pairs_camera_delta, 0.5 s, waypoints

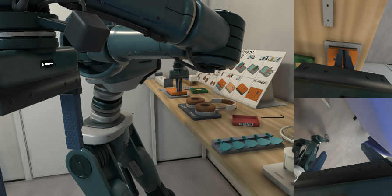R -113 70 251, 4 97 24, -28 25 -93, 110. L 194 -48 1404, 5 97 24, -100 6 -4, 5. Base. Camera 1200, -4 -97 -24

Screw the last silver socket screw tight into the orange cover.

R: position x=+0 y=+0 z=+0 | L: position x=+0 y=+0 z=+0 grip=+15
